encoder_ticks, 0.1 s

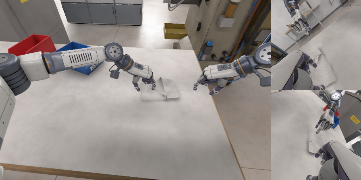R joints 65 62 -59 97 112 -69 -50, 527 -249 80, 3 11 -99, 22 97 11, 34, tips 15 13 124, 15 80 125, 6 43 75, -10 41 66, -22 39 60. L joints 86 31 -94 86 120 -46 -48, 554 -8 42, 0 -18 -98, -3 98 -18, 33, tips 15 -14 125, 15 -80 126, 6 -43 74, -10 -40 66, -21 -39 59. Torso joints 641. Base. Camera 129 6 489, 68 5 -73, 8 -100 0
2783,2758,1376,3150,3319,1258,1478,34,15,13,124,15,80,125,6,43,75,-10,41,66,-22,39,60,3021,2398,978,3029,3413,1521,1508,33,15,-14,125,15,-80,126,6,-43,74,-10,-40,66,-21,-39,59,641,0,0,2048

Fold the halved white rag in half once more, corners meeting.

2747,2782,1390,3156,3351,1295,1446,34,15,13,124,15,80,125,6,44,75,-10,41,66,-21,39,60,3049,2358,953,3000,3388,1506,1556,33,15,-15,124,15,-80,126,6,-43,74,-10,-40,66,-21,-39,59,641,0,0,2048
